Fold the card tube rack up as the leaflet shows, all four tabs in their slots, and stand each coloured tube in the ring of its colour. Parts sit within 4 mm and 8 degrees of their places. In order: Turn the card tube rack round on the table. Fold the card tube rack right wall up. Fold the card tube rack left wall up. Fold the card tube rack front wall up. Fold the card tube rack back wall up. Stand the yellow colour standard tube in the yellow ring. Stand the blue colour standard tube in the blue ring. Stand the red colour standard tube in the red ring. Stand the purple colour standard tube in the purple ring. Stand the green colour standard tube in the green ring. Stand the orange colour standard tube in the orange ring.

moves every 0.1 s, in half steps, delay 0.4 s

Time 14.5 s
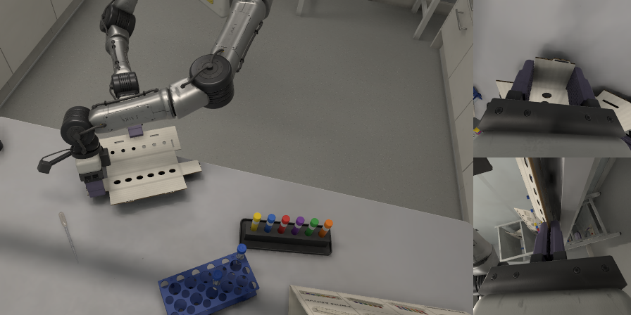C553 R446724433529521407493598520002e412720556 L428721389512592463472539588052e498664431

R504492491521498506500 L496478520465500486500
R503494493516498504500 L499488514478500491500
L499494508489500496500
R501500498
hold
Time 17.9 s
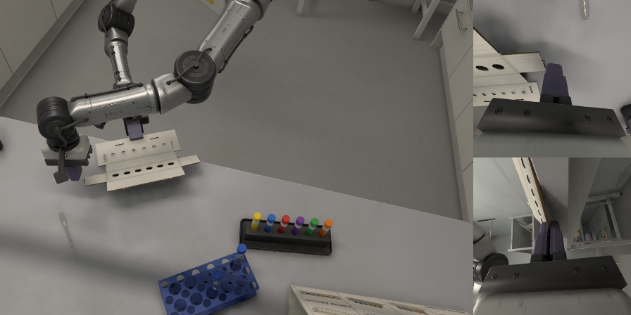C553 R445729434531499405500600499002e411720557 L416712391501599487400500493000e488667436

hold
hold
hold
hold
L501502503
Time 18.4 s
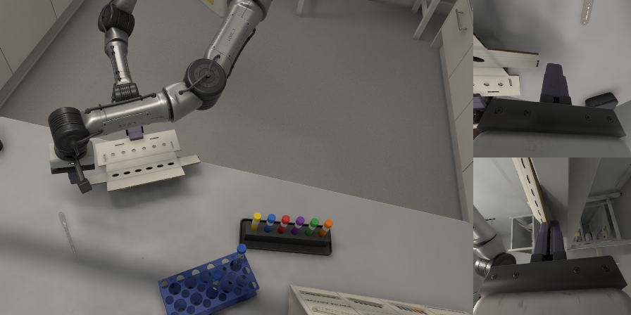C553 R445729434531499405500600499002e411720556 L415713390483598495406483469000e493670434

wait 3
L500516496
L500528489
L503532488
L506528490
L513518494
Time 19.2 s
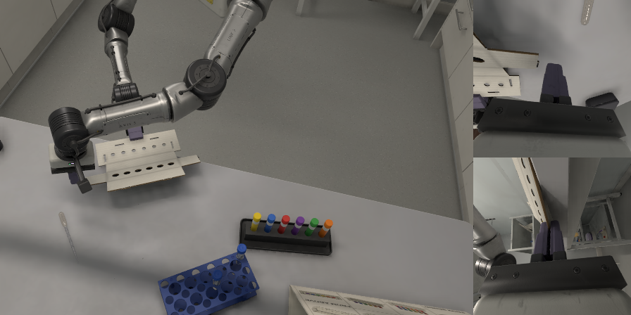C553 R445729434531499405500600499002e411720556 L415713390483598495406483470000e493670434

L515506500
L514500503
L508498507
L504490512
L503482519501498498500
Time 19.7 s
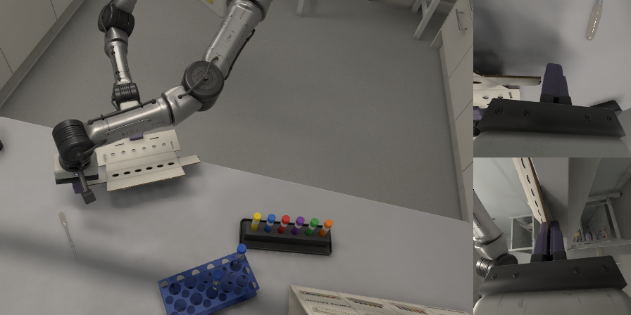C553 R445729434531499405500600499002e411720556 L417720387484599495406483470000e491673436

L504476523502498494500
L507476524504500489500e500480496
L514476525507500483500
L518478526505500483500
L521480523505500483500
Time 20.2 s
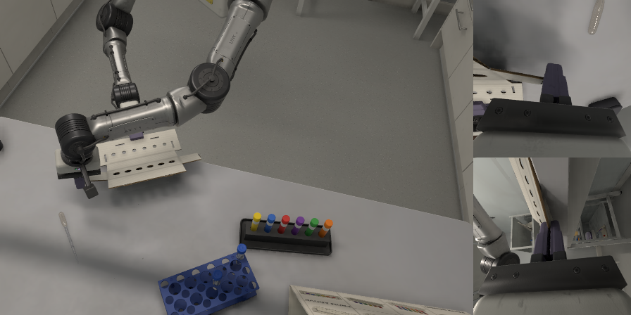C553 R446729434532499405499600499002e410719556 L418716389484599494406483469000e495673434

L524482520506500485500
L526490515
L530498510
L534506507
L533510503
